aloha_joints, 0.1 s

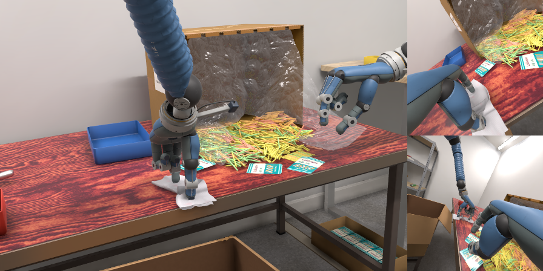R joints 71 43 74 115 16 7 -121, 498 66 145, 4 49 -87, 38 80 47, 15, tips 26 46 198, 38 103 200, 3 70 120, -19 65 106. L joints 112 59 16 108 3 24 -66, 588 500 27, 0 0 -100, -100 5 0, 59, tips 28 -17 198, 26 -134 199, 11 -70 118, -19 -65 105. Torso joints 342. Camera -400 870 473, 87 -39 -29, -42 -90 -6
[1.948, 1.034, 0.278, 1.881, 0.059, 0.426, -1.150, 0.38, 0.028, -0.017, 0.198, 0.026, -0.134, 0.199, 0.011, -0.070, 0.118, -0.019, -0.065, 0.105, 1.235, 0.743, 1.286, 2.008, 0.287, 0.124, -2.118, 0.09, 0.026, 0.046, 0.198, 0.038, 0.103, 0.200, 0.003, 0.070, 0.120, -0.019, 0.065, 0.106, 0.342]

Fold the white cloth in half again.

[1.942, 1.044, 0.284, 1.884, 0.045, 0.432, -1.150, 0.47, 0.027, -0.005, 0.199, 0.026, -0.145, 0.200, 0.011, -0.070, 0.119, -0.019, -0.065, 0.105, 1.235, 0.743, 1.286, 2.008, 0.287, 0.124, -2.118, 0.10, 0.026, 0.046, 0.198, 0.038, 0.103, 0.200, 0.004, 0.070, 0.120, -0.019, 0.064, 0.106, 0.342]
